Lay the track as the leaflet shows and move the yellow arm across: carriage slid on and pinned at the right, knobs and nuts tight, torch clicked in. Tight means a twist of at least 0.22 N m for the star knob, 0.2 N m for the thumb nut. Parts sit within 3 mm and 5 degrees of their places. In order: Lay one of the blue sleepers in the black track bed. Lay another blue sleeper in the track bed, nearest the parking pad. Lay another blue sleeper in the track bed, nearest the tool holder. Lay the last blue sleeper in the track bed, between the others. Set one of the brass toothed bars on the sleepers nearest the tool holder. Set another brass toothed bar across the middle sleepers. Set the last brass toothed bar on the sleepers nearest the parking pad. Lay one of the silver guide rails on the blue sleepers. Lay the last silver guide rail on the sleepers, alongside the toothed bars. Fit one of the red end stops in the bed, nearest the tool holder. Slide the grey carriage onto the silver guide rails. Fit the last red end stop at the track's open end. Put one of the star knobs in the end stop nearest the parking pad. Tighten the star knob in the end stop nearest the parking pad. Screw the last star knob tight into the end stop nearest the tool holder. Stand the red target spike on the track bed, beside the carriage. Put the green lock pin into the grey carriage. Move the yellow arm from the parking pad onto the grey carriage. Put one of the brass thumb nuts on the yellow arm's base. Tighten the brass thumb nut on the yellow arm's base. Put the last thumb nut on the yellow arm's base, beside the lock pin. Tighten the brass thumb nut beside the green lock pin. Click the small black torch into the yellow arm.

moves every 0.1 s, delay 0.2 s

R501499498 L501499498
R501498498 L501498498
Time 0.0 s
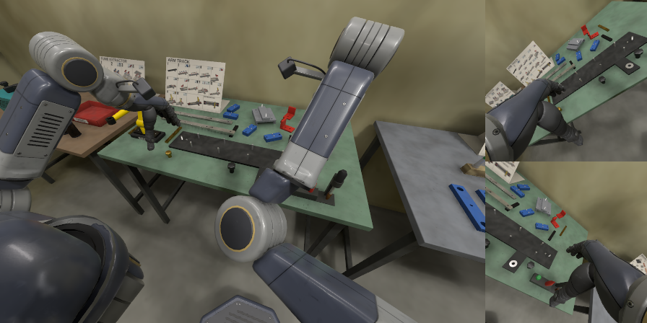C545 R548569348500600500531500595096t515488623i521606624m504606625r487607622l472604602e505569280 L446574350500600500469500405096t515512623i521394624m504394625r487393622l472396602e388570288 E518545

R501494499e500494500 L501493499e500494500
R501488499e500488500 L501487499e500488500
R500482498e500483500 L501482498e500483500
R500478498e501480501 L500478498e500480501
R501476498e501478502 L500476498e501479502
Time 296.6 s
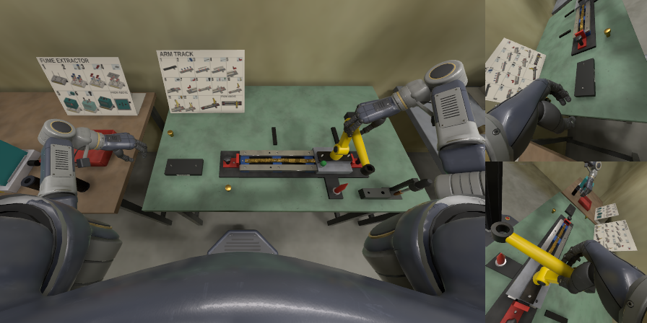C562 R603627344500600502400500501023t515528624i523566625m506566625r490538558l478542551e617586273 L395655335499600499413499450033t515477625i523430625m506430626r490460566l479461559e396610255 E500562

Rt500497500i500504500m500504500
Rt500492500i500508500m500508500r500500502l500499501
Rt500485500i500515500m500515500l500498504
Rt500486500r500501505l500499503
Rl501499505
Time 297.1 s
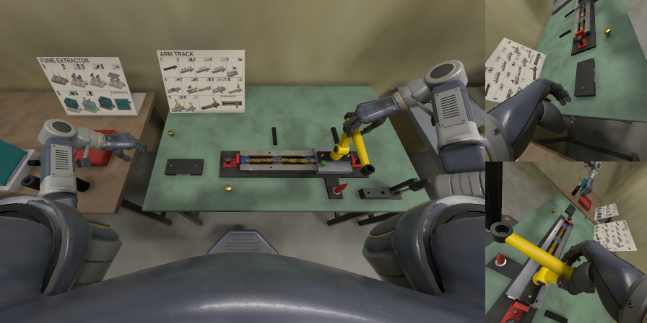C562 R604627345500600502400500501030t515525625i523570626m506570626r490538558l478542551e617586274 L395655336500600499413499450033t515477625i524430625m506430626r490460566l479461559e397610255 E500562

Rr500500503l501499504
Rt500499500r500500502l501499504
Rl500500502
R500493499r500501501l500500502
R499481499r500501501l500500501
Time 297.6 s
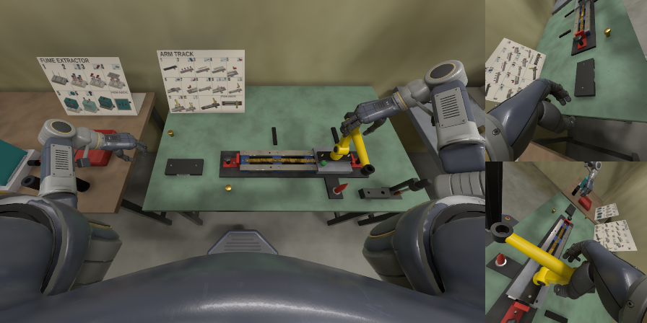C562 R604627345500600502400500501059t515510625i523584626m506584626r490539564l479539558e617586274 L395655336499600500413499450033t515477625i523430625m506430626r490460566l479461559e397610255 E500562

R490478497500502500500
R474485493500506500500r500501501e503504490
R460496491500510500500e500514484
R454506490500511500500e496521484
R452511489500512500500e492525485
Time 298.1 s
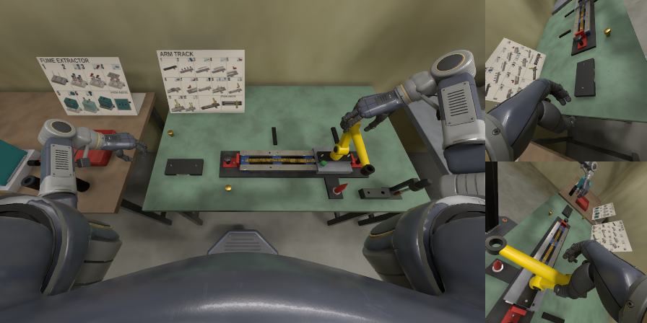C562 R600621344501600502400500503059t515510625i523584626m506584626r490540565l479539560e618586272 L395655336499600499413499450033t515477625i523430625m506430626r490460566l479461559e397610255 E500562

R450513489500512501500e490525487
R450513489500512501500e489523489
R451514489500512500500e489521491
R452513489500512500500e488520493
R451513489500511501500e486519496
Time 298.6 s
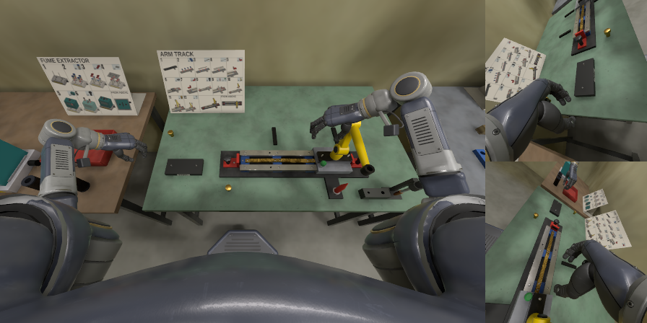C562 R572626339501600501404501527059t515510625i523584626m506584626r490540566l479539560e614598264 L395655336500600499413499450033t515477625i523430625m506430626r490460566l479461559e397610255 E500562

R451513489500511501500
R451513489500512501500
R452513489500512500500
R452514488500512500500
R453516487501512501500
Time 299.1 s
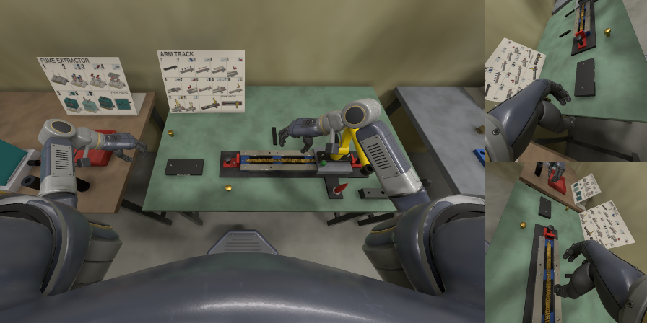C562 R544634333501600500412501548059t515510625i523584626m506584626r490540566l479539560e606609262 L395655336499600499413499450033t515477625i523430625m506430626r490460566l479461559e397610255 E500562

R454517486501512501500e476518502
R455519485500512500500
R457522483500512500500
R459523482500512500500
R460525481500512500500
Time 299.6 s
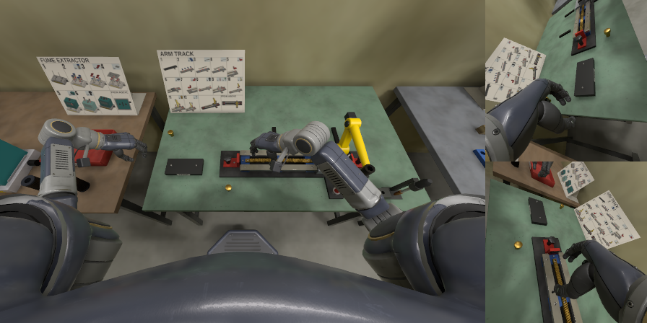C562 R518643327501600500426501567059t515510625i523584626m506584626r490540566l479539560e593619263 L395655336500600500413499450033t515477625i523430625m506430626r490460566l479461559e397610255 E500562

R461526480501512500500
R462526479501512500500
R465527481501511500500
R471528485501509500500
R482526490500506501500
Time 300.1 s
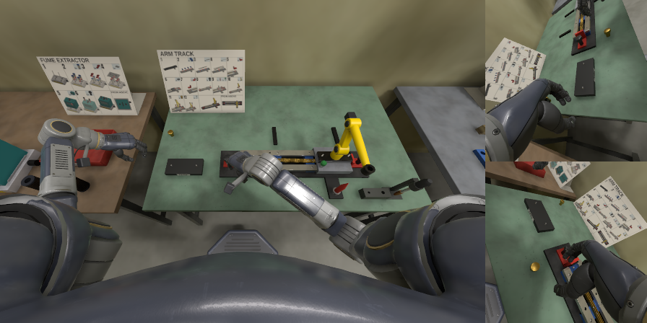C562 R495657316501600499443501582059t515510625i523584626m506584626r490540566l479539560e574629256 L395655336500600500413499450033t515477625i523430625m506430626r490460566l479461559e397610255 E500562

R493523494
R500517498
R503508500
hold
R501499499
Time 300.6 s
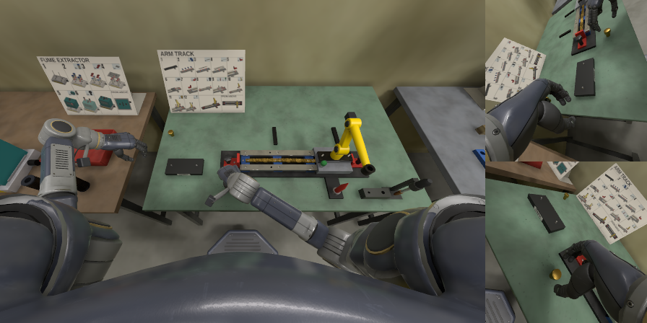C562 R486670312500600499451501587059t515510625i523584626m506584626r490540566l479539560e567631251 L395655336500600500413499450033t515477625i524430625m506430626r490460566l479461559e397610255 E500562

hold
hold
hold
hold
hold
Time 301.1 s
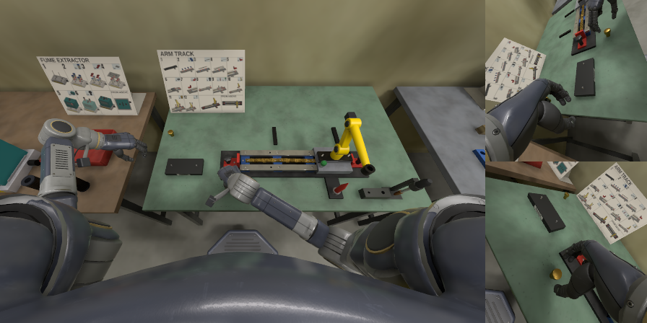C562 R486671312500600499451501587059t515510625i523584626m506584626r490540566l479539560e568631251 L395655336500600500413499450033t515477625i523430625m506430626r490460566l479461559e397610255 E500562

hold
R503500499
hold
R502500499
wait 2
R501508498t500504500i500496500m500495500
R501517498501500500500
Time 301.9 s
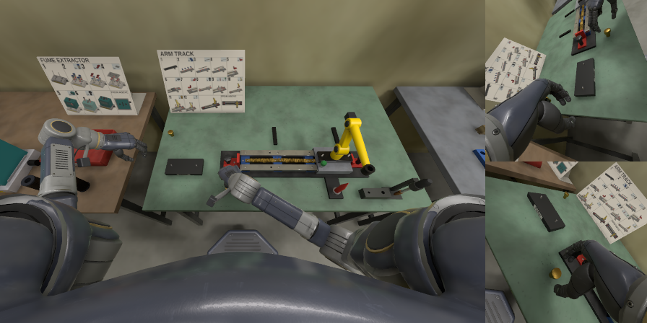C562 R487671312500600499451501587059t515510625i523584626m506584626r490540566l479539560e568631252 L395655336500600499413499450033t515477625i523430625m506430626r490460566l479461559e397610255 E500562

R501520499t500504500m500495500
R501518499t500500499i500500499m500499500
R501511499t500506499i500497499m500497499r500500499l500500499
Rt500502500i500498500m500499500r499500500l501500500
Rt500506500i500497500m500496499r500500499
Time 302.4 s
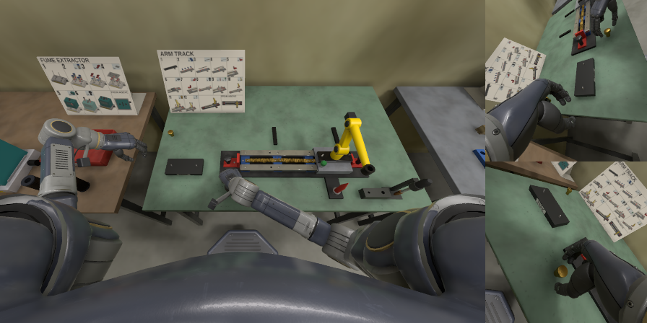C562 R487679312500600500451500587051t515513625i523580626m506579626r490540566l479539560e570630253 L395655336500600499413499450033t515477625i523430625m506430626r490460566l479461559e397610255 E500562

Rt500499500i500499500m501500500r500500501l500500501
Rt500503500i500496500m500496500
Rt500504500i500496500m500496500
Rt500504500i500496500
Rt500504500i500495500m500495500
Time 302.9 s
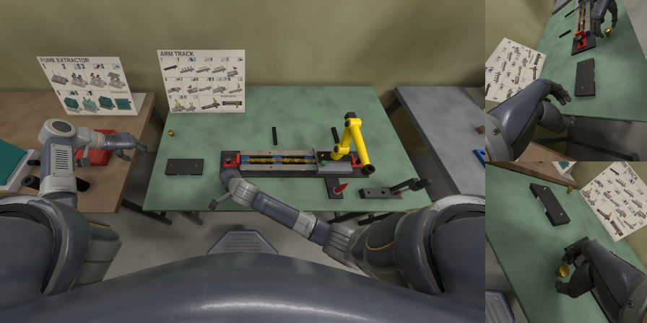C562 R487680312500600500451500587044t515517624i523577625m506576625r490540566l479539560e570630253 L395655336500600500413499450033t515477625i523430625m506430626r490460566l479461559e397610255 E500562

Rt500504500m500496500
Ri500496500m500496500
Rt500504500i500496500m500496500
Rt500504500i500496500m500496500
Ri500496500m500496500
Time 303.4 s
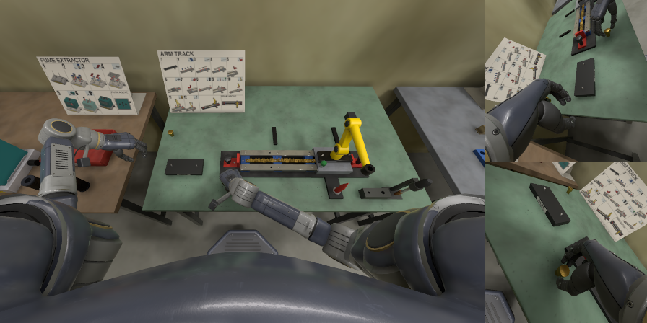C562 R487680312500600500451500587030t515524624i523570625m506569625r490540566l478539560e570630253 L395655336500600499413499450033t515477625i524430625m506430626r490460566l479461559e397610255 E500562

Rt500504500i500496500m500496500
Rt500504500i500496500m500496500
Rt500504500i500495500m500501500
Rt500504499i500498499m500498499l500500499
Rt501514496i499494498m500493497r500500497l501500498
Rt502518494i499492497m500491496l501500497
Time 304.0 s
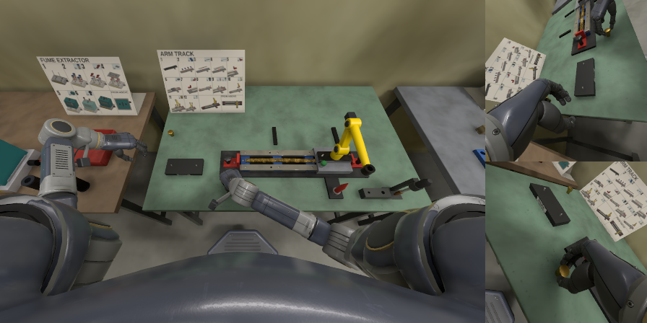C562 R487680312500600500451500587022t515528625i524564626m506564625r490540566l478539560e570630253 L395655336500600499413499450033t515477625i523430625m506430626r490460566l479461559e397610255 E500562

Rr500500497
Ri499491497m500491497r500500497l501500497
Rt501516495r500500497
R501498499r500500497l501500498
R501494499m499491497r500500497l500500498
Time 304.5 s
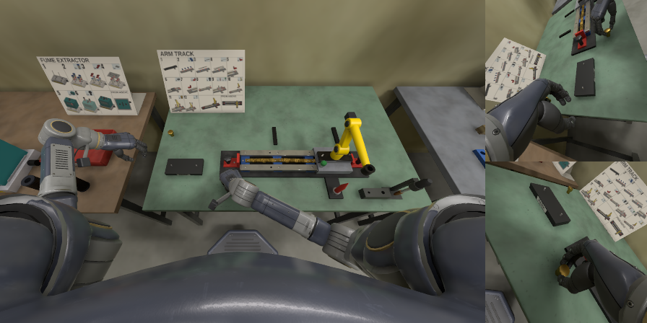C562 R487680312500600500451500587019t516530624i524564625m506564625r490540563l479539557e570630253 L395655336500600499413499450033t515477625i523430625m506430626r490460566l479461559e397610255 E500562

R501488498
R501483498r500501497l500500498
R501481499
R501487499t502519494i498490497m500490496l500501498
Rt502522493i498489497m500489496r499501499
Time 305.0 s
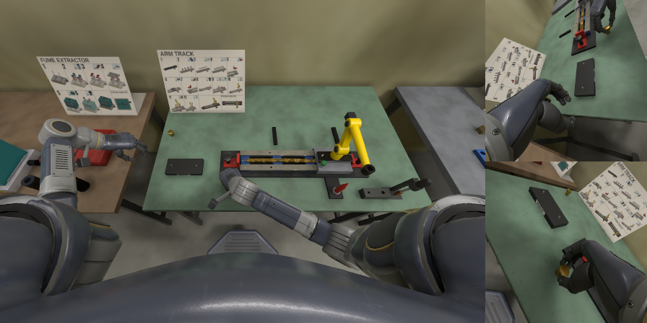C562 R487677312500600500451500587019t515530624i524563625m506563625r490540559l479539554e570630253 L395655336500600499413499450033t515477625i523430625m506430626r490460566l479461559e397610255 E500562

Rt502524491i498488496m500488495
Rm499488495r500501499l500501499
R503497500r500501499
R515488502l500501499
R528479505
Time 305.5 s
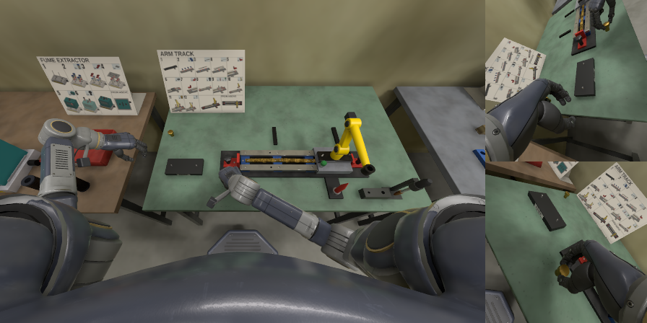C562 R487673312500600500451500587018t515530624i524563625m507563625r490541557l478540552e570630252 L395655336500600499413499450033t515477625i524430625m506430626r490460566l479461559e397610255 E500562

R537473506500501500500t503523492r500501499
R542469506
R543467506500501500500
R543467507
R543467507499501500500
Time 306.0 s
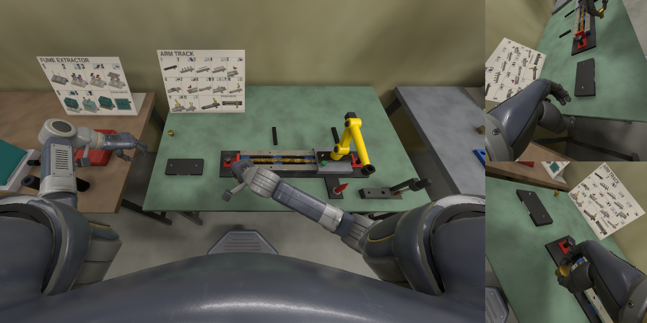C562 R499663314500600501452500587018t515530624i524563625m506563625r490542556l478541551e585624259 L395655336500600499413499450033t515477625i524430625m506430626r490460566l479461559e397610255 E500562

R543467507
R543467507500501499500
R543467508
R544467508500501500500
R543467507500501500500
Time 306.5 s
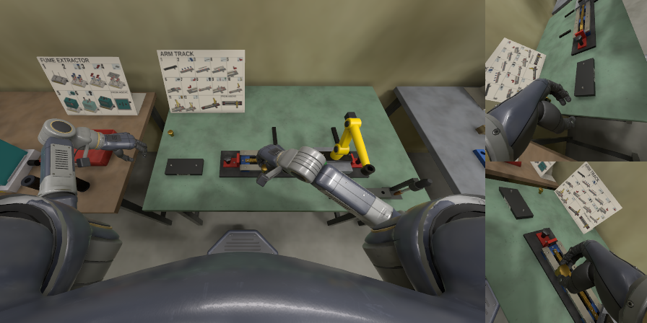C562 R525643319500600500453500588018t516530624i524563625m506563625r490543556l478541551e603614257 L395655336500600499413499450033t515477625i523430625m506430626r490460566l479461559e397610255 E500562

R543467507500501500500
R543468507500502500500
R544470508
R545472509
R547475510500501499500
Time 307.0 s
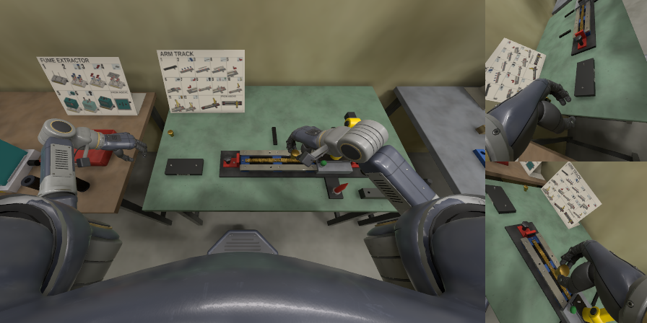C562 R549625324500600501455500589018t516530624i524563625m506563625r490543556l478541551e614602250 L395655336500600499413499450033t515477625i524430625m506430626r490460566l479461559e397610255 E500562

R549479510
R550483511500501500500
R551487512500502500500
R551492513e505488496
R551495514500501500500e505489498
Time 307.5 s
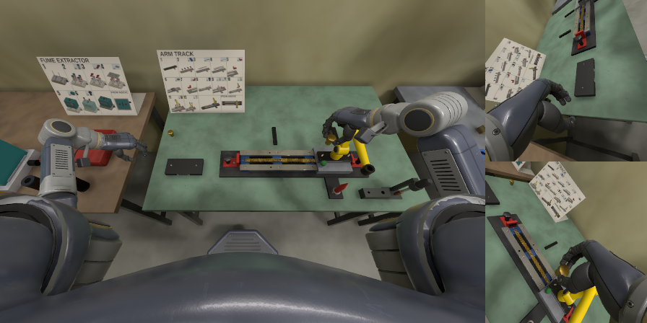C562 R575612330501600501457500590018t516530624i524563625m506563625r490543556l478541551e620593244 L395655336500600499413499450033t515477625i523430625m506430626r490460566l479461559e397610255 E500562

R552497514e504492502
R552499514500501499500e504492505
R552501514500502499500e504492508
R550505513e503494509
R540519511501501499500e499502508
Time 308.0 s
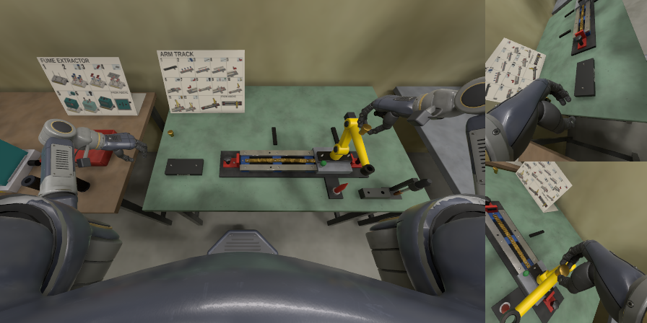C562 R603610338501600500459500591018t516530624i524563625m506563625r490543556l478541551e623588244 L395655336500600499413499450033t515477625i524430625m506430626r490460566l479461559e397610255 E500562

R529535508501502499500e495511504
R514547503e491520500
R502551500t501523492i497487496e488524497
R494552499500501499500e486525496
R490550498e485524496
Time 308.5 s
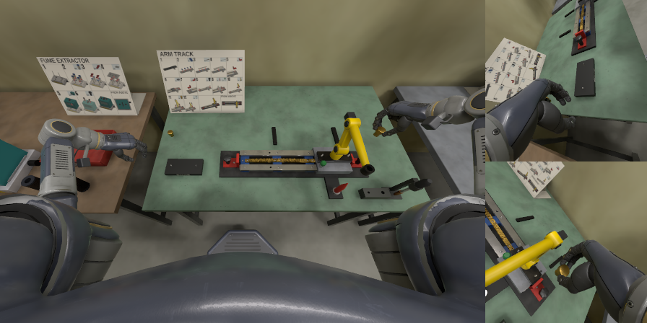C562 R623624343501600501461500592018t516530624i524563625m506563625r490543556l478541551e621591246 L395655336499600499413499450033t515477625i523430625m506430626r490460566l479461559e396610255 E500562

R490543498501501500500e486520497
R492533499501501500500
R495524499
R498517499
R500509499
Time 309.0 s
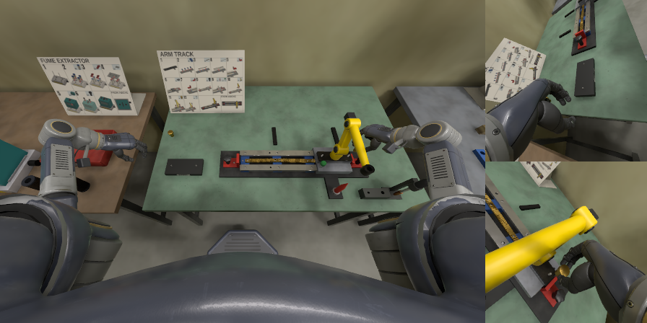C562 R619650343502600501463500593018t515530624i523563625m506563625r490543556l478541551e614603245 L395655336499600500413499450033t515477625i523430625m506430626r490460566l479461559e397610255 E500562

hold
hold
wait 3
R499499499
R498499499
hold
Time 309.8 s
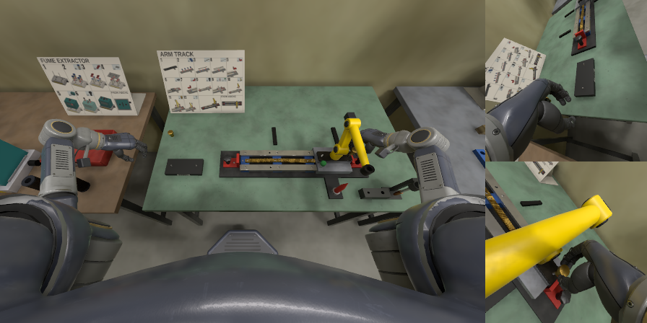C562 R619655343502600501463500593018t515530624i523563625m506563625r490543556l478541551e612605245 L395655336499600499413499450033t515477625i523430625m506430626r490460566l479461559e397610255 E500562

hold
hold
R499500498500500501500
R499502498500500502500
R499504498
R499504499
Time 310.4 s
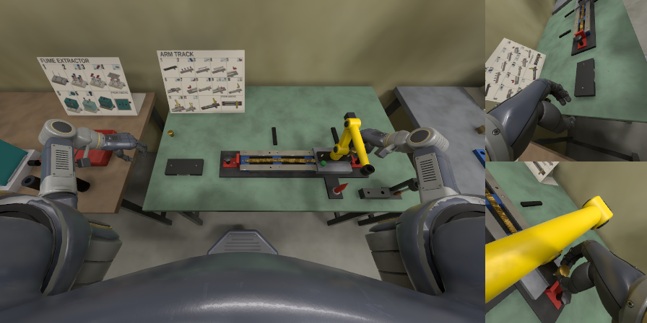C562 R618655343502600501463500593018t515530624i523563625m506563625r490543556l478541551e612605245 L395655336499600499413499450033t515477625i523430625m506430626r490460566l479461559e397610255 E500562

R499506499
R499507499
R500505499
hold
hold
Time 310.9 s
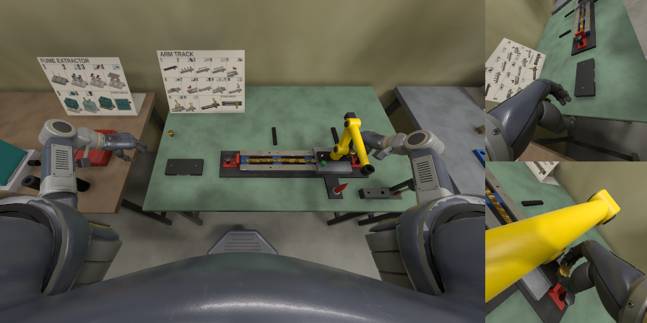C562 R618658343500600501463499593018t515530624i523563625m505563625r490543556l478541551e611606245 L395655336499600499413499450033t515477625i523430625m506430626r490460566l479461559e397610255 E500562

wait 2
R499500498t501512497i499494498m500494498
Rt500501500i500500501m500499500
Rt500499500i500502500m500501500
Rt500498500i500503500m500503500
R499500499t500497499i500504499m500504499
Rt500497500m500503500
R500499499m500502500
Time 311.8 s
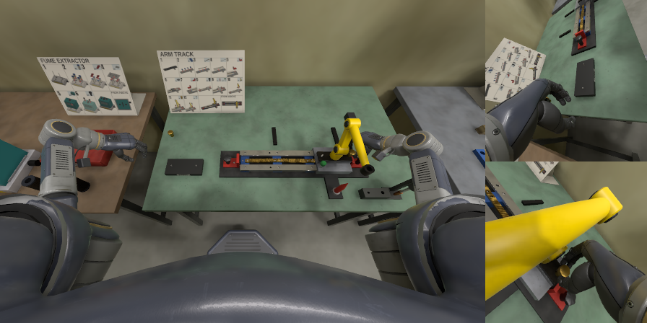C562 R618659343500600501463499593022t514528624i523565626m505565626r490543556l478541551e610607245 L395655336499600499413499450033t515477625i524430625m506430626r490460566l479461559e397610255 E500562

Rt501499500r500500503l500499503
R501499499500504502500t501500500m501501500r500499503
R501499499500511504500r500498507l501498506
R501499499500515505500i501500500r500499504l500499504e498504494
R501499499499516506500r500499503l500500502
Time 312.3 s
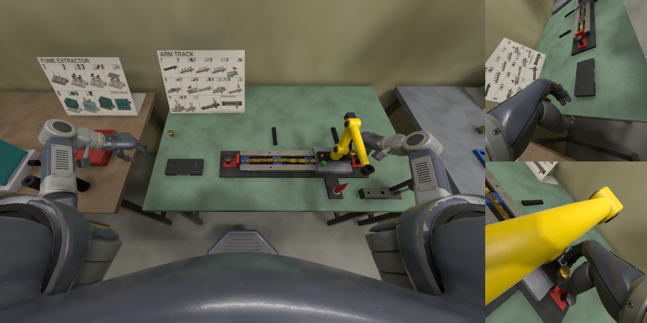C562 R618659343499600501465499594028t515525624i523568625m505568625r490542558l478541553e610607245 L395655336499600499413499450033t515477625i523430625m506430626r490460566l479461559e397610255 E500562

R502499499499517506500r500500502l500500502
R501499499500517506500
R501500498500516506500r500500502
R501500498499516506500r500500502l501500502
R501499499499516506500
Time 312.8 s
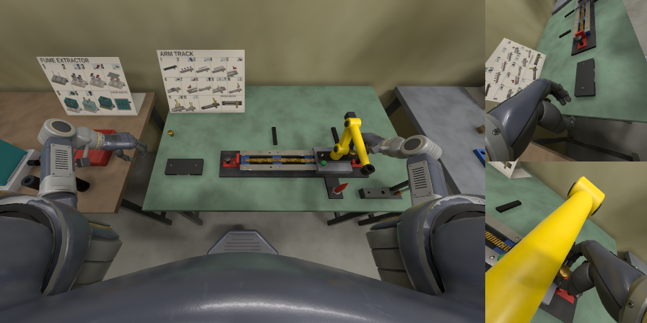C562 R618658343488599502495498600028t515525624i524568625m506569625r490541563l478539557e608610241 L395654336499600500413499450033t515477625i523430625m506430626r490460566l479461559e397610255 E500562

R501499499499517506500r500500502e495504497
R500500498499513504500
R500500499500506502500
hold
R500499499
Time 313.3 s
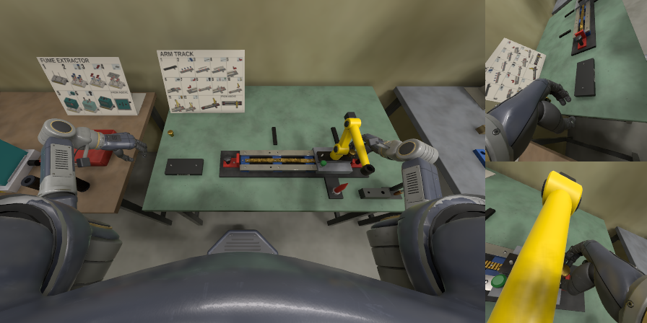C562 R618658343479598505523500597028t515525624i524568625m506569625r490541566l479539559e605613239 L395655336499600499413499450033t515477625i524430625m506430626r490460566l479461559e397610255 E500562

hold
R496500504
R488500513
R485499507
R488499487
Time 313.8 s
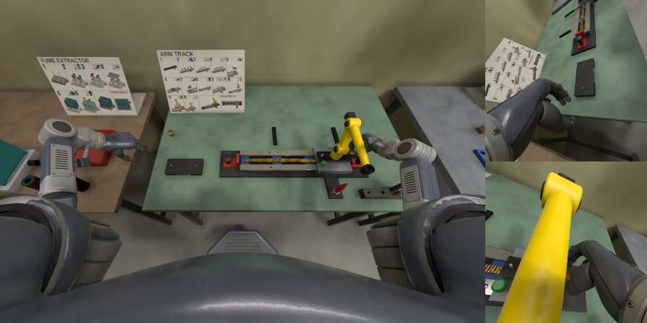C562 R617659345478597506526500597029t515525624i524568625m506569625r490541566l479539559e604613240 L395655336499600500413499450033t515477625i523430625m506430626r490460566l479461559e397610255 E500562

R503499475e494503480
R526499479
R535500493
R527501512m498490497
R505501521i498495499
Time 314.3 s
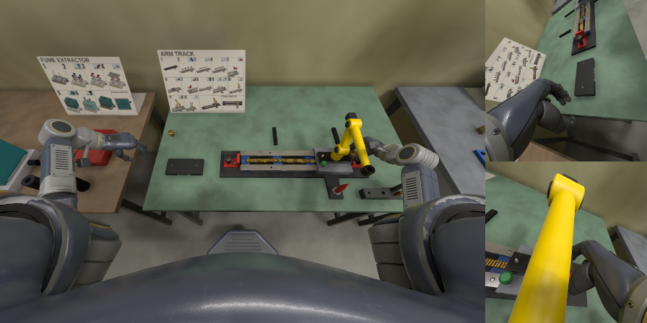C562 R619658340478597506525500597034t515525624i525573626m507575627r490541566l479539559e604614236 L395655336500600499413499450033t515477625i523430625m506430626r490460566l479461559e397610255 E500562

R477500519m500499500
R467499503e493507498
R472499485t507504500m500501500e488509483
R497499477t506506500m500501500
R524500480t501502500
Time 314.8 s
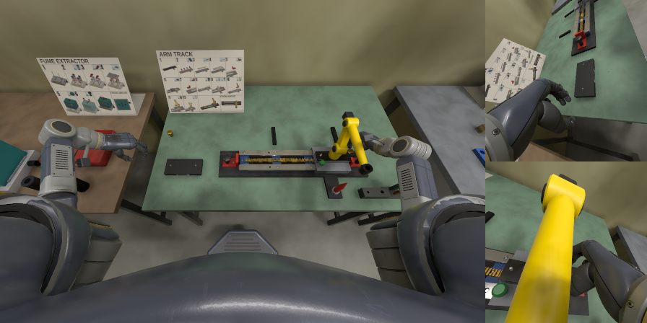C562 R614659345478597505526500597031t513522624i523568625m506568625r490541566l479539559e604612241 L394654336499600499413499450033t515477625i524430625m506430626r490460566l479461559e396610256 E500562

R534501494t499500500m500494499
R527501512m499491498
R504500521m500497499
R476499518i500499500m500500501e501500512
R467499503m500501500
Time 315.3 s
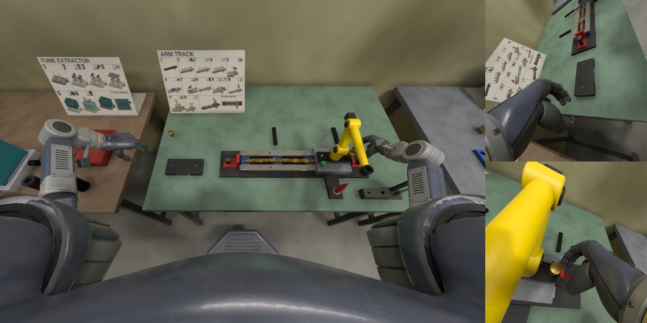C562 R623659344478597506526500597028t515525624i524569625m506568625r490541566l479539559e605612240 L395655336499600500413499450033t515477625i523430625m506430626r490460566l479461559e396610255 E500562

R472499485t507504500
R497499477t507506500
R524499480t502502500
R534500494
R527501512t499499500m499491498e517487518
